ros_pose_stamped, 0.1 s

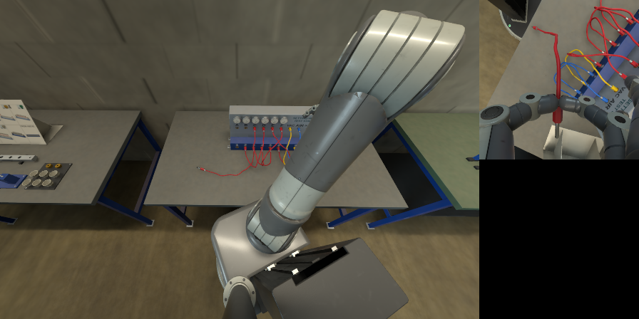R 309 -419 1198, -1 13 -99, 100 9 1, 0, tips 0 -13 159, 30 101 173, 0 10 161, -30 101 174. Base. Head -24 56. Camera 5 128 1698, 51 -22 -83, -40 -91 0
pose: {position: {x: 0.3093, y: -0.4188, z: 1.1980}, orientation: {x: -0.673, y: -0.737, z: -0.045, w: 0.045}}
gripper: {position: 0.0000}
thumb: {thumb_x: 0.0000, thumb_y: -0.0131, thumb_z: 0.1588}
index: {index_x: 0.0303, index_y: 0.1005, index_z: 0.1731}
middle: {middle_x: 0.0000, middle_y: 0.0096, middle_z: 0.1613}
ring: {ring_x: -0.0303, ring_y: 0.1006, ring_z: 0.1735}
base: {forward: 0.0000, left: 0.0000, turn_left: 0.000}
head: {pan: -0.416, tilt: 0.986}

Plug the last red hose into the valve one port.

pose: {position: {x: 0.3385, y: -0.3628, z: 1.2069}, orientation: {x: -0.670, y: -0.739, z: -0.049, w: 0.047}}
thumb: {thumb_x: 0.0000, thumb_y: 0.0079, thumb_z: 0.1438}
index: {index_x: 0.0303, index_y: 0.0992, index_z: 0.1738}
middle: {middle_x: 0.0000, middle_y: -0.0224, middle_z: 0.1363}
ring: {ring_x: -0.0303, ring_y: 0.0986, ring_z: 0.1745}
